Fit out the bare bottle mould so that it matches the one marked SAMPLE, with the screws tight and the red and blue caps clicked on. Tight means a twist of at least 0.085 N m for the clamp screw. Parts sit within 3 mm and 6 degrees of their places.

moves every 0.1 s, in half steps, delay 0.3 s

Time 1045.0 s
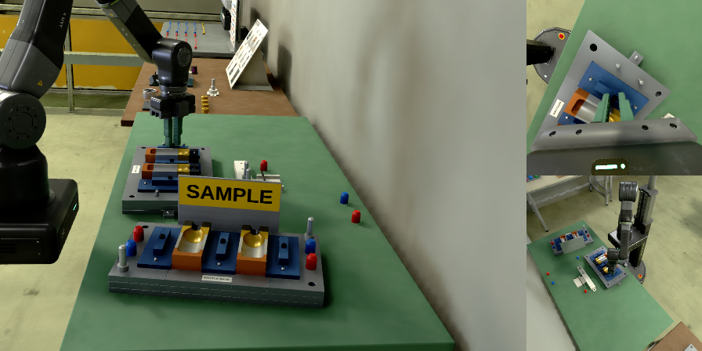C522 R447623604499600500562501579015e402492569

R501500497500380500500
R498500497500390500500
R498500497500430500500
R499498498
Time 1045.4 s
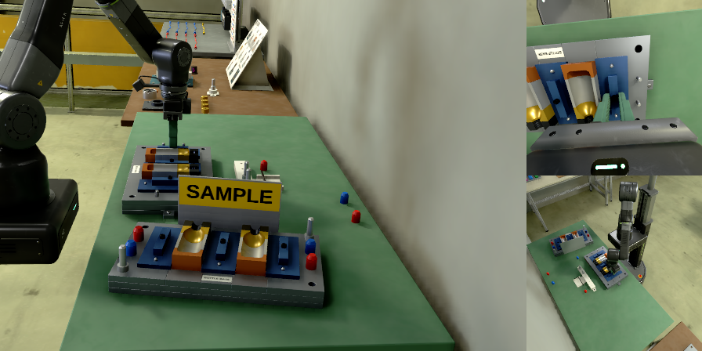C522 R447624605500600498478502598015e402492570

hold
hold
R501498497502500499484
hold
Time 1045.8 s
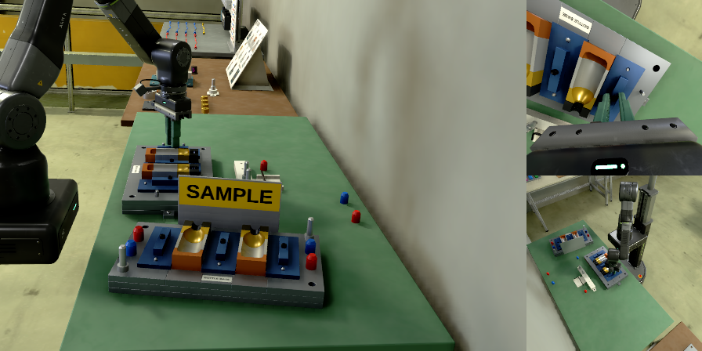C522 R447624605501600498440502580015e402492570

hold
hold
hold
hold
R499500498500526500500
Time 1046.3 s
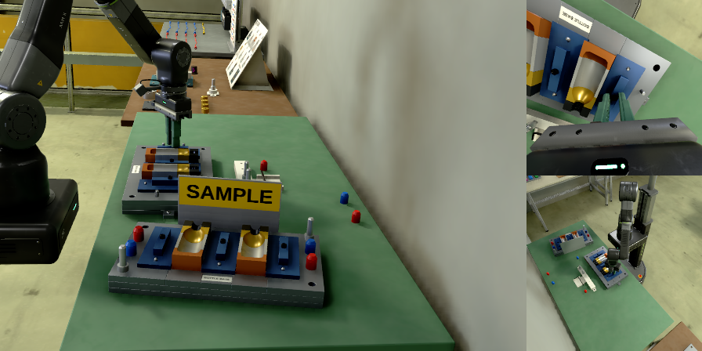C522 R447624605501600499440501580012e402492569

R499500498500574500500
R499500498500606500500
R499500498501616502500
R499500498501618502500
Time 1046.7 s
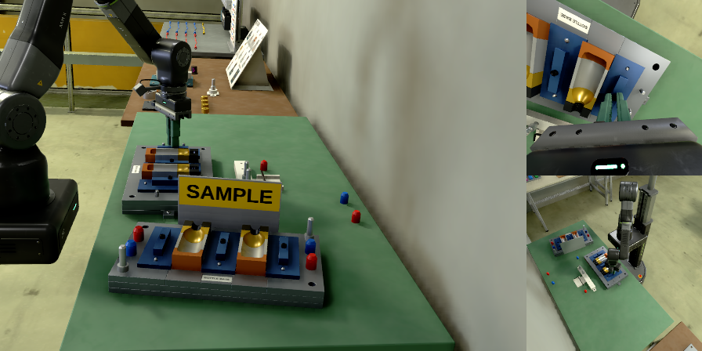C522 R447624605501600499446501584008e402492569

R499498498500620500500
R499498498500620500500
R497498499500618500500
R497500499500618500500
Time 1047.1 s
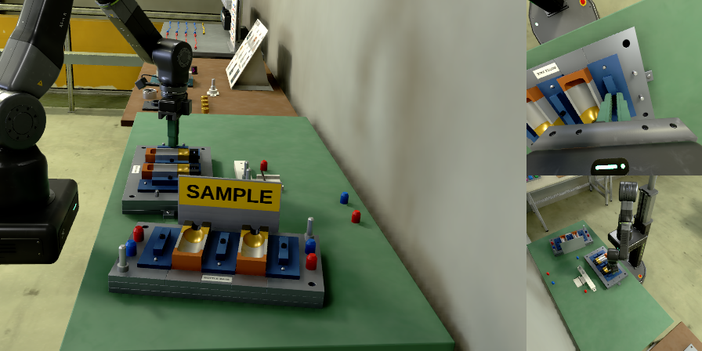C522 R447624605499600499525501597008e403492569

R497500499500618500500
R497500499500618500500
R497500499500618500500
R497500499500620500500
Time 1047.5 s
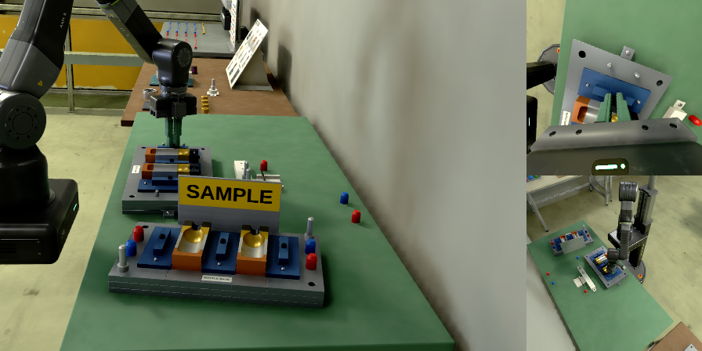C522 R447624604499600500591501542008e402492569

R497500499500620500500
R497500499502618499500
R499500498502618499500
R499500498501618502500
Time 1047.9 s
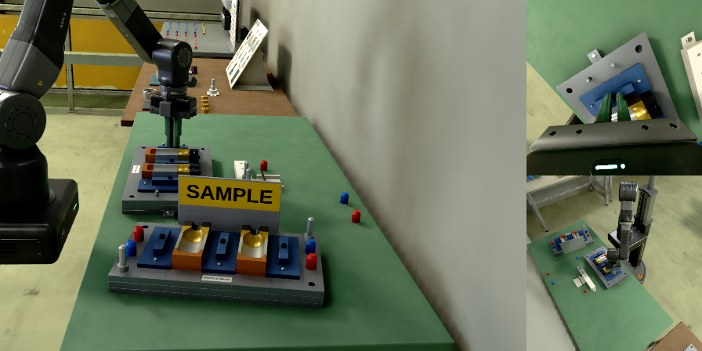C522 R446624604499600501590501456008e402492569

R499500498501620502500
R499500498502620499500
R499500498502618499500
R499500498500618500500
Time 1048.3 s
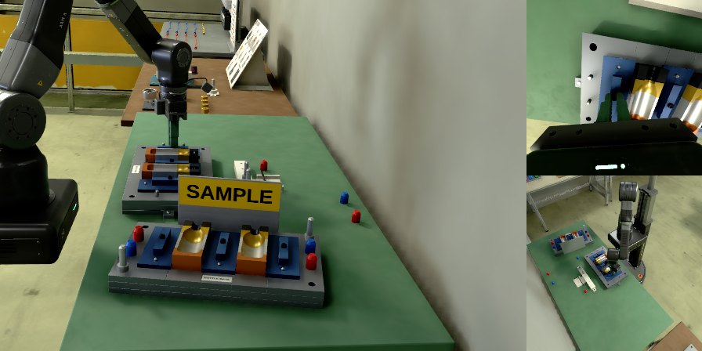C522 R446624604500600501524501403008e402492569

R499500498500618500500
R499500498500618500500
R499500498502620499500
R499500498502620499500
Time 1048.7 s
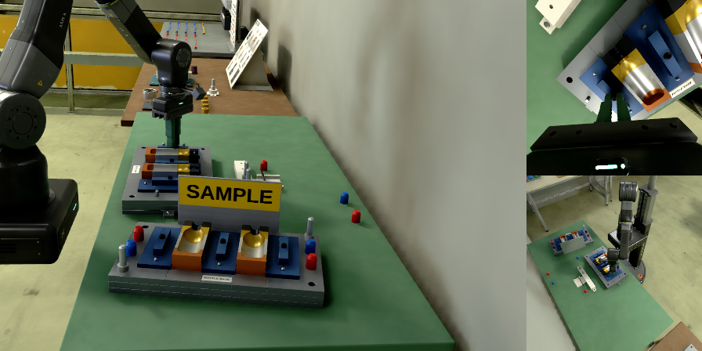C522 R446624605501600501440501420008e402492569

R499500498500618500500
R499500498500592500514
R499500498500546500508
hold
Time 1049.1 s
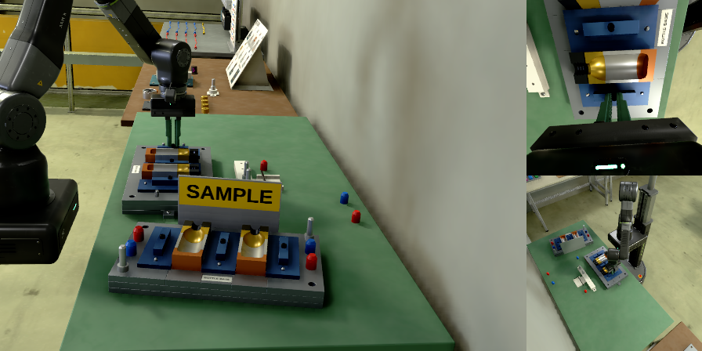C522 R446624605502600500400502496008e402492569

hold
R499498498500472500500
R499498498500426500500
R499498498502394499500
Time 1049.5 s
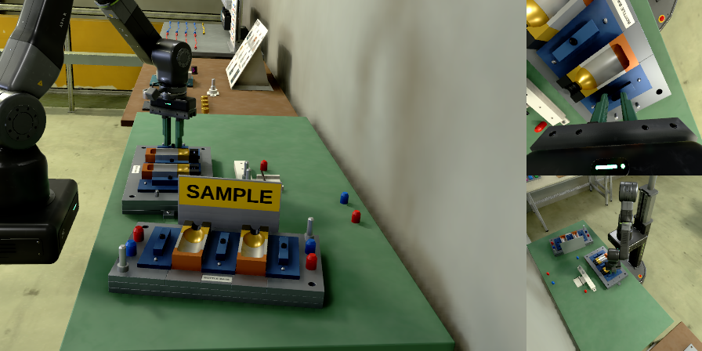C522 R446624605501600499407501537016e402492570

R499498498500384500500
R501498497500382500500
R499500498500380500500
R499498498500380500500
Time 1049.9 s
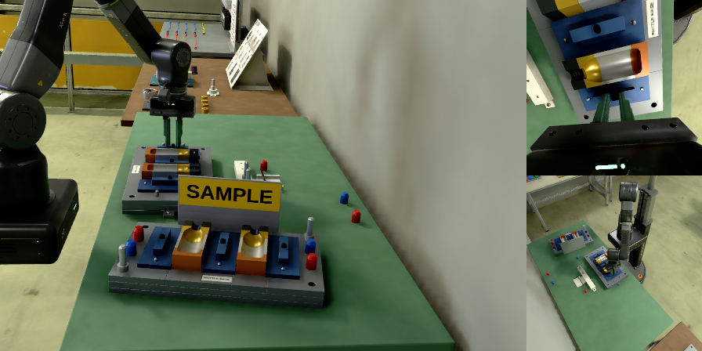C522 R446624605502600500400502492016e402492569

R499498498500380500500
R499498498500382500500
R498498497500382500500
R498498497500382500500
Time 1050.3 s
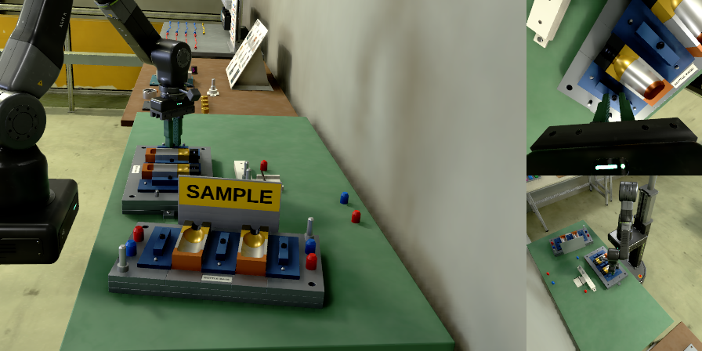C522 R446624605502600501443502418016e402492569

R499500498500382500500
R499500498500380500500
R501498497500380500500
R501498497500382500500
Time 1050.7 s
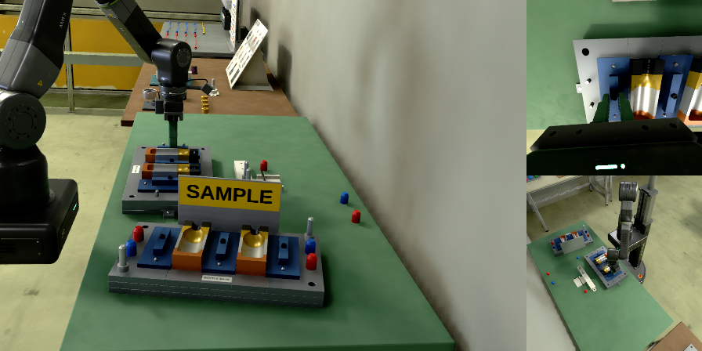C522 R446624604500600502527502404016e402492569

R499498498500382500500
R499498498499380498500
R499498498499380498500
R496500497500382500500
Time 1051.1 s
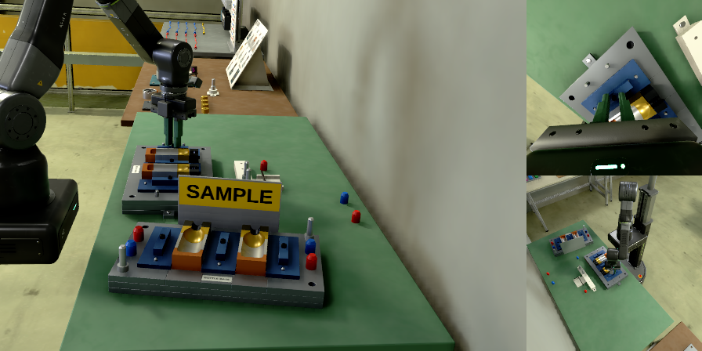C522 R446624604499600501592502460016e403492569

R498500497500382500500
R499498498500382500500
R499498498500380500500
R499500498500380500500
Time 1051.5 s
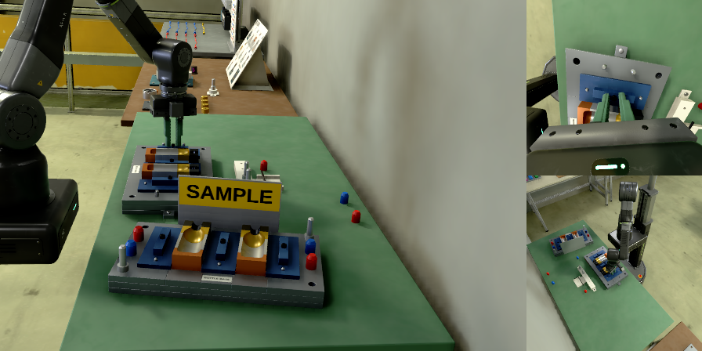C522 R447624604499600500589501545016e402492569

R501500497500382500500
R501500497500382500500
R501498497500382500500
R499498498500408500500
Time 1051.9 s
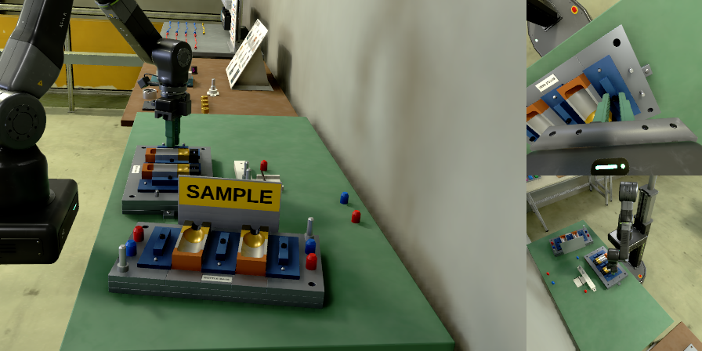C522 R447624605499600499521502598016e402492570

R499498498502454499500
hold
hold
hold
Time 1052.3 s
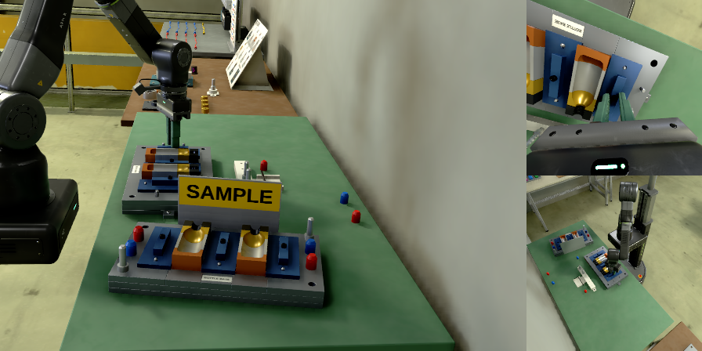C522 R447624605500600498444502583016e402492570

R499500498500500500484
hold
hold
hold
hold
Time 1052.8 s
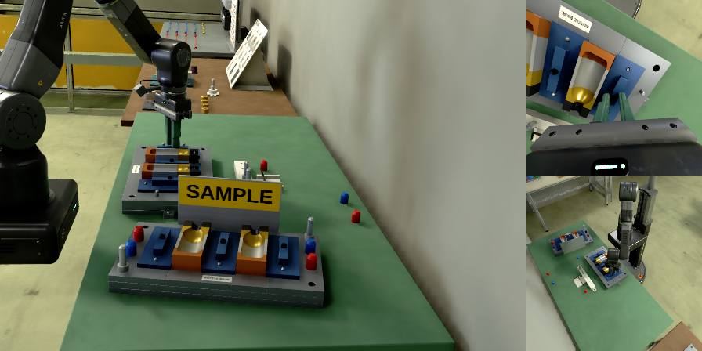C522 R447624605501600499440501580016e402492570

hold
R499498498500526500500
R499498498500574500500
R499498498501606502500
R499498498500616500500
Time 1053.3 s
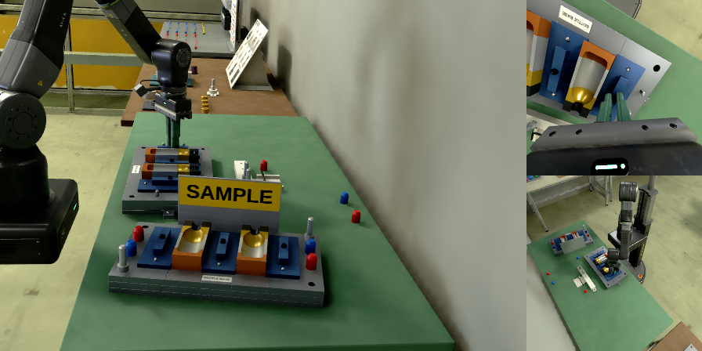C522 R447624605501600499440502580009e402492570

R499498498500618500500
R499498498500620500500
R497498499500620500500
R497498499500618500500
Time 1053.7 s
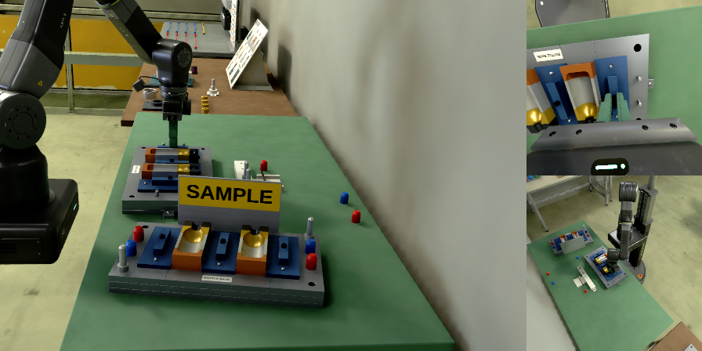C522 R447624605499600499503501600009e403492570

R497498499500618500500
R497500499500620500500
R497500499502620499500
R497500499502618499500
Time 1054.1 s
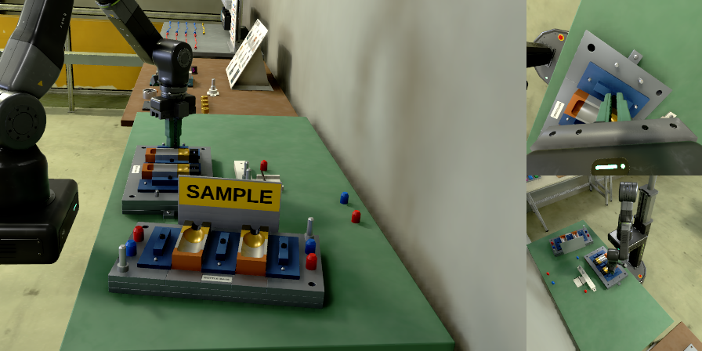C522 R447624604499600499579501561009e403492570

R497500499500618500500
R497498499501618502500
R497498499501620502500
R497500499500620500500
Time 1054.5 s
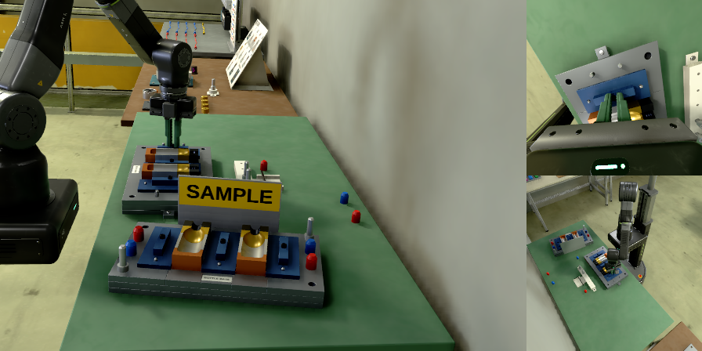C522 R446624604499600501594501467009e403492570

R497500499500618500500
R499500498502618499500
R499500498502620499500
R499500498502620499500
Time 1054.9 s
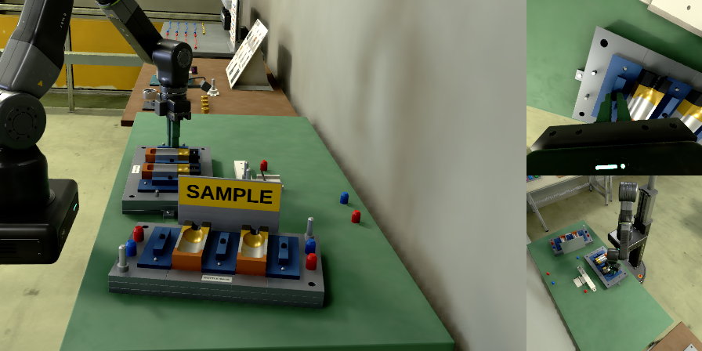C522 R446624604500600501544501410009e403492570

R499500498501618502500
R499500498501618502500
R499500498500618500500
R499498498500618500500
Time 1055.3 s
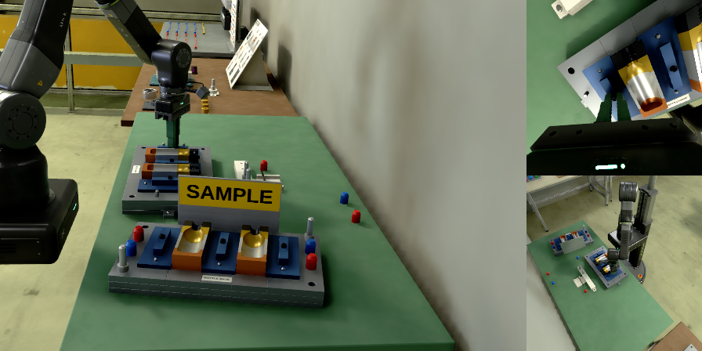C522 R446624605501600501459501409009e402492570

R499500498500620500500
R499500498500620500500
R499500498500592500515
R499500498499546498507
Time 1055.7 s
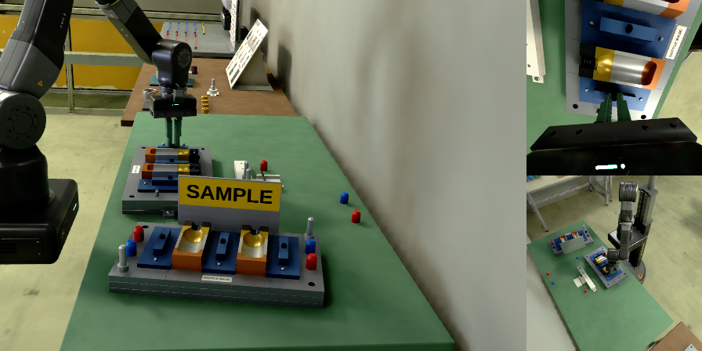C522 R446624605501600500404501473009e403492570

hold
hold
hold
hold
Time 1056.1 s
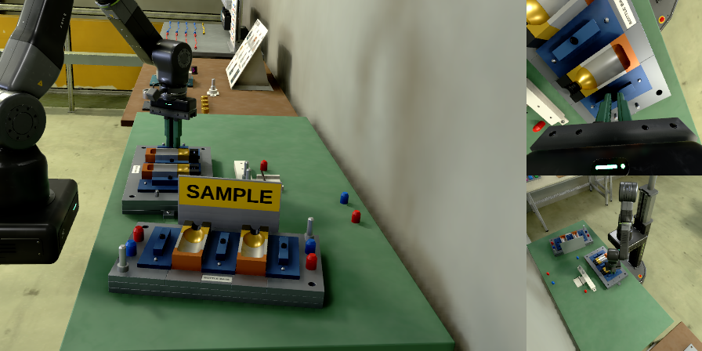C522 R446624605501600499407501537021e403492570

hold
hold
R499498498502474499500
R499498498503428501500
R498496497500394500500
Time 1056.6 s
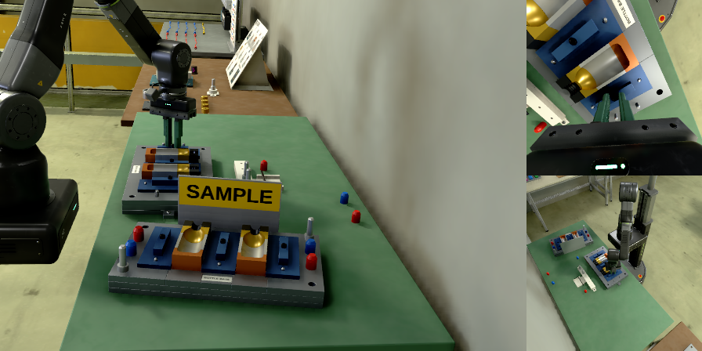C522 R446624605501600499407502537016e402492570

R501496497500382500500
R499498498500382500500
R499498498500382500500
R499498498500382500500
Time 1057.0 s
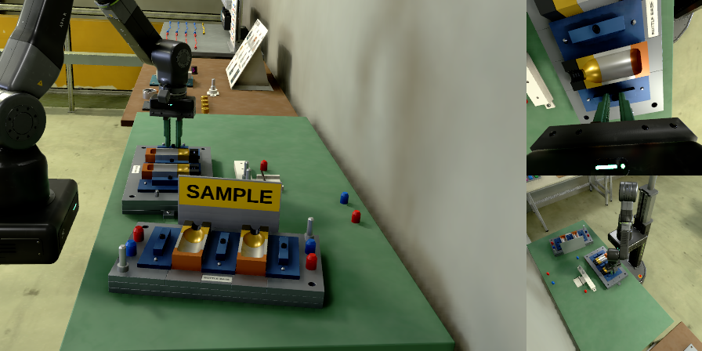C522 R446624605502600500400502492016e402492569

R499498498500382500500
R499498498500382500500
R499498498500380500500
R499498498500380500500
